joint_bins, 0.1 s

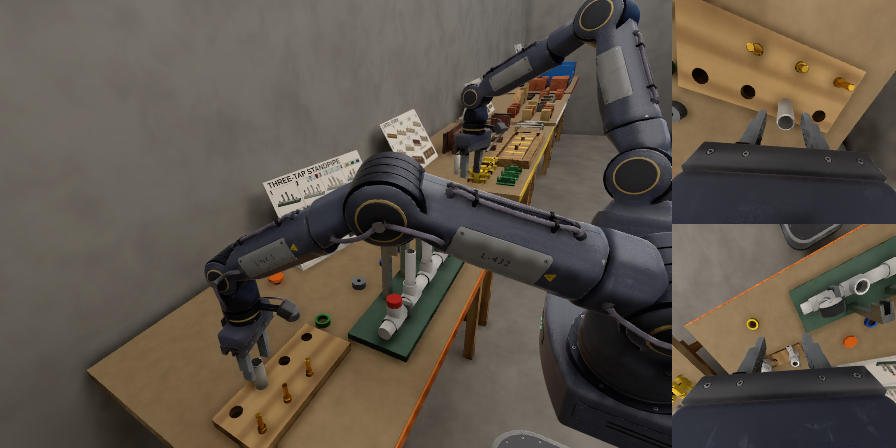R joints 22 22 -2 91 -20 60 6, 444 -421 242, 0 0 -100, 36 93 0, 52. L joints 12 65 -10 49 -11 62 4, 632 360 83, 0 0 -100, -26 97 0, 49. Torso joints 593. Base. Camera 182 667 628, 53 -72 -45, -83 -55 -9

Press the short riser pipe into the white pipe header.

128 128 128 128 128 128 128 121 129 130 128 127 128 126 128 113 128 128 128 128
